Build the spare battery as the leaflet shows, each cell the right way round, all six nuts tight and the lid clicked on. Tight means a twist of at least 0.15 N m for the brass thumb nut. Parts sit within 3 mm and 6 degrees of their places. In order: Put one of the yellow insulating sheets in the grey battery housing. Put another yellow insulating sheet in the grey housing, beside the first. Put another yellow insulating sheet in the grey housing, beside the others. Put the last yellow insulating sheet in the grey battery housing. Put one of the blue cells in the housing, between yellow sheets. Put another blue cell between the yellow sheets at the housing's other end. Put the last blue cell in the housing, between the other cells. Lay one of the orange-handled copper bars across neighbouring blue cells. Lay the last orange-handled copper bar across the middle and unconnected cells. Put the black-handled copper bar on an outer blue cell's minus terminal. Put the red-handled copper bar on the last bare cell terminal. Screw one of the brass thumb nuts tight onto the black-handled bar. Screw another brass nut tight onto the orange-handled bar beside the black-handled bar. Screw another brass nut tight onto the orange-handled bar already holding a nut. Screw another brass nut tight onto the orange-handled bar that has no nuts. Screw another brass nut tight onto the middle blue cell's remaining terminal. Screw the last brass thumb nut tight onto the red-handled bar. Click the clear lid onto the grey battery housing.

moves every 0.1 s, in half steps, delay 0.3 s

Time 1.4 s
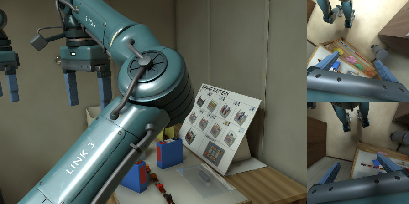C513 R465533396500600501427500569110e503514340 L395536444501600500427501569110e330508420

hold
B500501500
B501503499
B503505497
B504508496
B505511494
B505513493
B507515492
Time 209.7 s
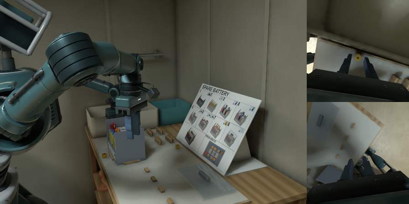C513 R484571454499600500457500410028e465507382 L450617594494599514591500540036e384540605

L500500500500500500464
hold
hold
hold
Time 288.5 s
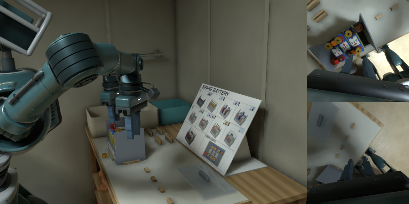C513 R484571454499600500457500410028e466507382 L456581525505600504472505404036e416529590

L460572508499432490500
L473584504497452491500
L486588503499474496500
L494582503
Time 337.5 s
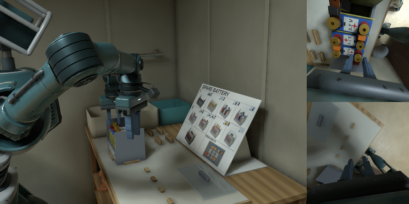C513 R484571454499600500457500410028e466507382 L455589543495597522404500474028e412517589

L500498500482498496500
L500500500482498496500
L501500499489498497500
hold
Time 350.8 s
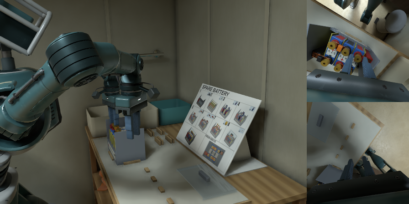C513 R484571454499600500457500410028e466507382 L455589543500600502427499569028e403525597

L500500500500400500500
L500500500500438500500
L499500499500478500500
hold
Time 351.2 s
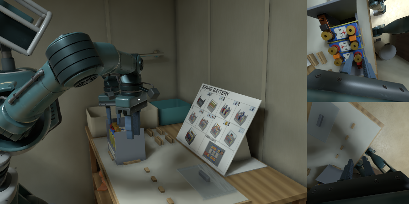C513 R484571454499600500457500410028e466507382 L455589543500600502400500494028e403523596

L500500500500500500472
hold
hold
hold
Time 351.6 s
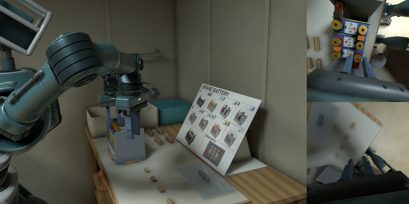C513 R484571454499600500457500410028e466507382 L455589543500600502403501475028e403523596

hold
hold
L500500500500548500500e500500500
L500500500500594500500
L500500500500608500500
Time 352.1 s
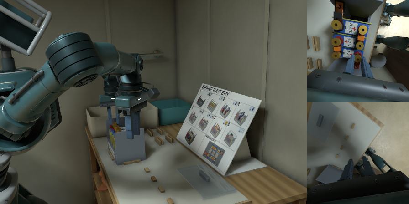C513 R484571454499600500457500410028e466507382 L455589543500600502403501475020e403523596

L501500501500608500500e500508503
L501500501500608500500
L501500501500610500500
L501500501500610500500e500508503
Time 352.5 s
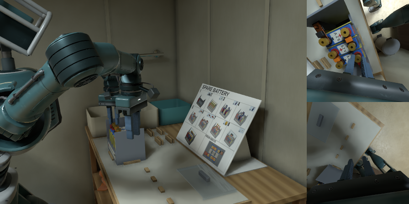C513 R484571454499600500457500410028e466507382 L454589543500600502408499540019e403525597

L501500501500608500500
L503500500500608500500
L503500500500610500500e501506501
L503500500499610499500
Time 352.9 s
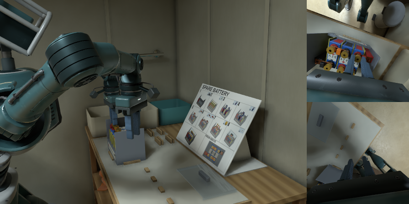C513 R484571454499600500457500410028e465507382 L454589543500600502478498598019e403527597

L503500500499610499500
L501500499500608500500e501506501
L501500499500608500500
L501500499500610500500
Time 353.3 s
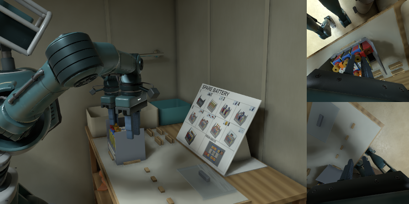C513 R484571454499600500457500410028e466507382 L454589543500600502558498581019e403529598

L501500499500610500500e501508501
L501500499499610501500
L499500499499608501500e500504500
L499500499499608501500
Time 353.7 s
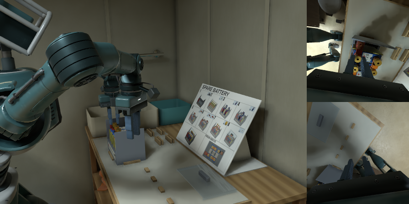C513 R484571454499600500457500410028e466507382 L455589543501600502599499512019e404531598

L499500499499610501500
L499500499499610501500e501506501
L497500500500610500500
L497500500500610500500
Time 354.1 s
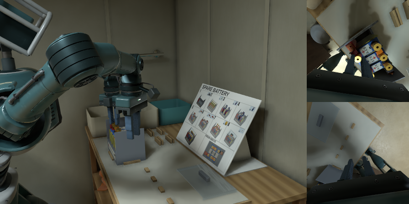C513 R484571454499600500457500410028e465507382 L455589543501600502575501434019e404533598

L497500500500608503500e500502500
L497500500500608503500
L497500503501602501515
L497500503500564500509
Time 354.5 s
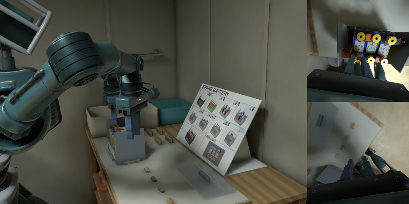C513 R484571454499600500457500410028e466507382 L455589543501600502502502400019e404534598

hold
hold
hold
hold
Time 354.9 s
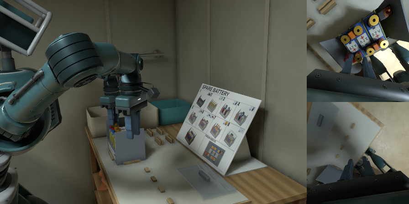C513 R484571454499600500457500410028e465507382 L454589543501600502454502411028e404535599

L500500500500454500500e503494497
L500500500500408500500
L500500500500392500500e499488499
L500500500500390500500
L501498499500392500500
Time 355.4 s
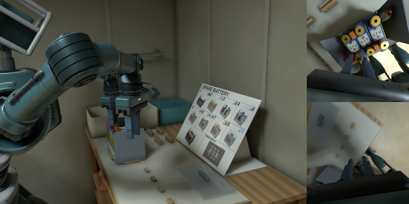C513 R484571454499600500457500410028e466507382 L455589543501600502477502403028e404534599

L501498499500392500500
L500500500500392500500e500488497
L499500499500392500500
L499500499500392500500
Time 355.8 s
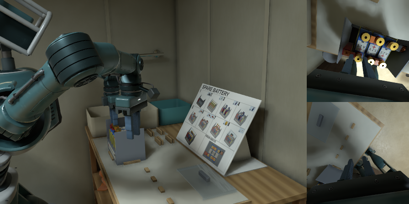C513 R484571454499600500457500410028e466507382 L455589543500600502556501417028e404533598

L500500500500390500500
L500500500500392500500e500490497
L500500500500392500500
L500500500500390500500
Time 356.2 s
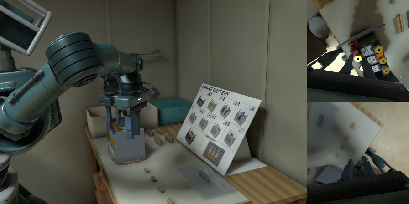C513 R484571454499600500457500410028e466507382 L455589543501600502599500486028e403531598

L500500500500390500500e500488497
L500500500500392500500
L500500500500392500500
L500500500500390500500
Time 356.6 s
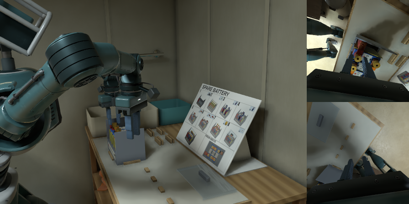C513 R484571454499600500457500410028e465507382 L455589543501600502577498564028e403529598

L501500499500390500500e501486496
L501500499500392500500
L500500500500392500500
L500500500500390500500e499490499
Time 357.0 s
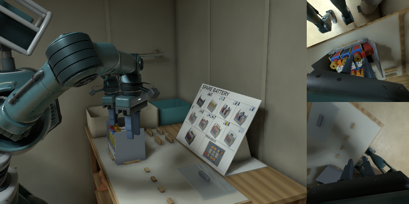C513 R484571454499600500457500410028e466507382 L455589543501600502504498600028e403527597

L500500500500390500500
L500500500500392500500
L500500500499392499500e497488497
L499500499499392499500
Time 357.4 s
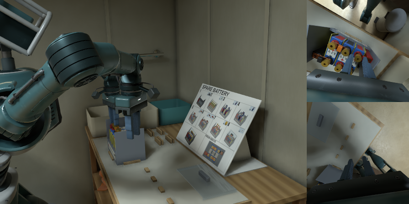C513 R484571454499600500457500410028e466507382 L455589543500600502429499570028e403525597

L499502499500400500500
L500502500500438500500
L500500500500478500500
hold
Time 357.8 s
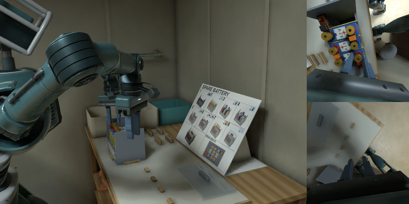C513 R484571454499600500457500410028e466507382 L454589543501600502400501496028e403523596

L500500500500500500472
hold
hold
L500500500
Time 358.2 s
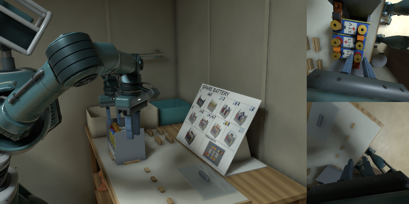C513 R484571454499600500457500410028e466507382 L454589543501600502403501477028e403523596

hold
hold
L500500500500546500500e500500500
L500500500500594500500
L500500500500608500500
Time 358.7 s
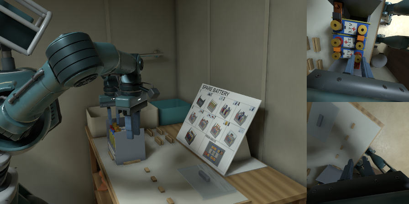C513 R484571454499600500457500410028e466507382 L455589543501600502403501477020e403523596

L501500501500608500500e501508501
L501500501500610500500
L501500501500610500500
L501500501500610500500e501508501
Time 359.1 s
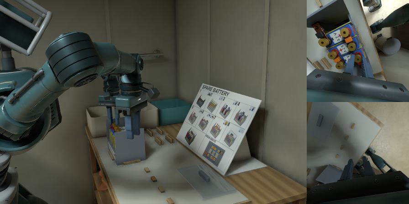C513 R484571454499600500457500410028e466507382 L454589543500600502414500550020e403525597

L503500500500608500500
L503500500500608500500
L503500500500608500500e501506501
L503500500499610499500
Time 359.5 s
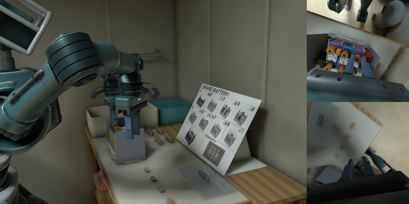C513 R484571454499600500457500410028e466507382 L454589543500600502480498598020e403527597

L501500499499610499500
L501500499499610499500e500504500
L501500499500610500500
L501500499500610500500
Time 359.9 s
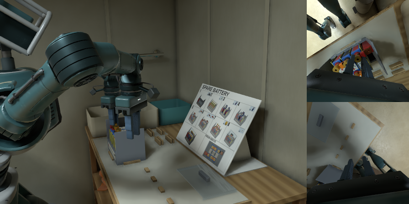C513 R484571454499600500457500410028e466507382 L454589543500600502559498581020e403529598

L501500499500610500500
L501500499499610501500e501508501
L500500500499610501500
L499500499500608500500e500502500
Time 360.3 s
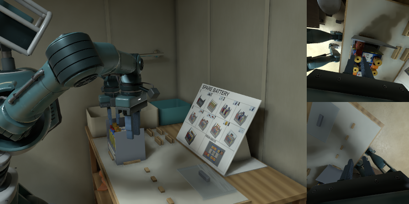C513 R484571454499600500457500410028e466507382 L455589543500600503599499510020e404531598

L499500499500610500500
L499500499499610501500
L497500500499610501500e500504500
L497500500500610500500
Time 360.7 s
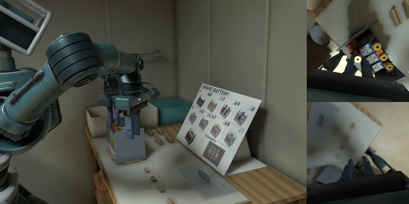C513 R484571454499600500457500410028e466507382 L455589543501600502574501433020e404532598

L497500500500610500500
L499500501501608501500
L497500503501600501515e500500500
L497500503501562501508
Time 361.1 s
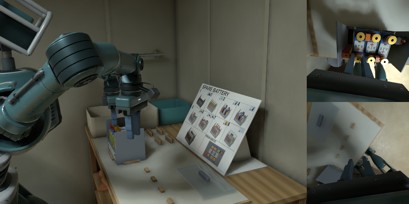C513 R484571454499600500457500410028e466507382 L455589543501600502499502400020e404534598

L499500501500522500500
hold
hold
hold
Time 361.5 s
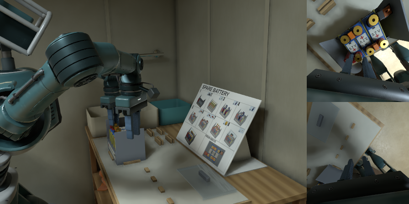C513 R484571454499600500457500410028e466507382 L454589543501600502453502412028e404534598

L500500500500454500500
L500498500500408500500
L500498500500392500500
L500498500500390500500e500488497
L500498500500390500500
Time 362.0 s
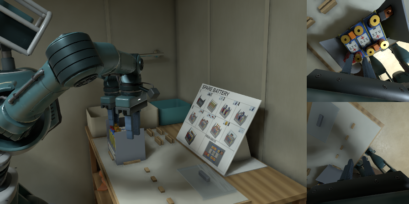C513 R484571454499600500457500410028e466507382 L455589543501600502475502403028e404534599

L501498499500392500500
L500500500500392500500
L500502500500392500500e500488497
L499502499500392500500
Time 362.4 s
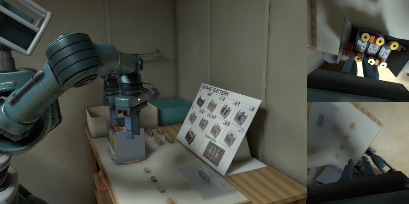C513 R484571454499600500457500410028e465507382 L455589543501600502546501411028e403533598

L500498500500392500500
L500500500500390500500
L500500500500390500500e500488497
L501500499500392500500
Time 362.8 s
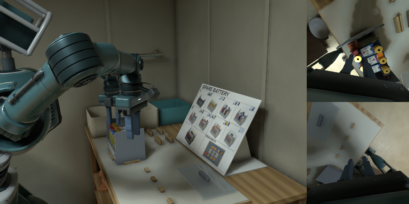C513 R484571454499600500457500410028e465507382 L454589543501600502599500484028e403531598

L501498499500392500500
L500500500500392500500
L500500500500392500500e500488497
L500500500500392500500
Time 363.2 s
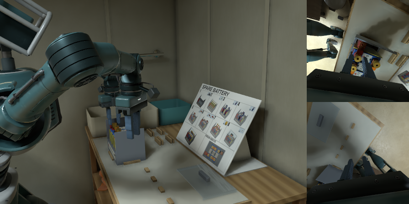C513 R484571454499600500457500410028e466507382 L455589543501600502584498554028e403529598

L500500500500390500500
L499500499500390500500e500490497
L499500499500390500500
L500500500500392500500
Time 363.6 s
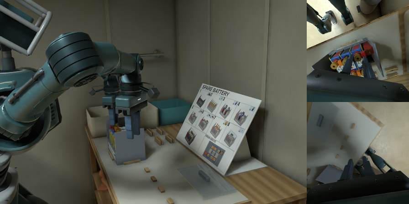C513 R484571454499600500457500410028e466507382 L455589543501600502506498600028e403528597

L501500501500392500500e500490497
L501500499500392500500
L501502499500392500500e499484496
L500502500500392500500
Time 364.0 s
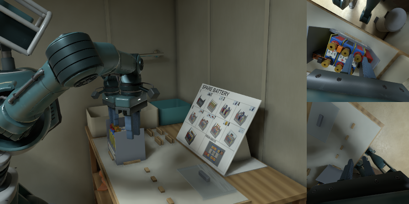C513 R484571454499600500457500410028e466507382 L455589543500600502430499571028e403525597

L500502500500398500500
L499502499500436500500
L500500500
hold
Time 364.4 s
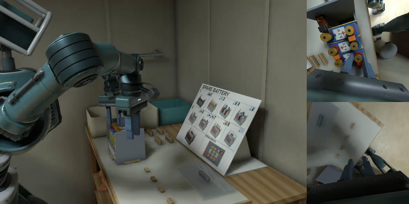C513 R484571454499600500457500410028e466507382 L455589543500600502400500507028e403523596

L500500500500500500472
hold
hold
hold
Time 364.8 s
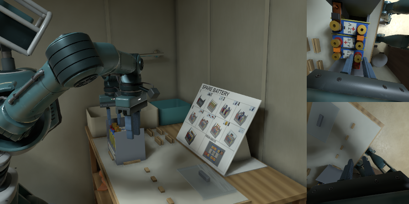C513 R484571454499600500457500410028e465507382 L455589543500600502402500479027e403523596

hold
hold
L500500500500544500500
L500500500500588500500e500506503
L501500501499602499500
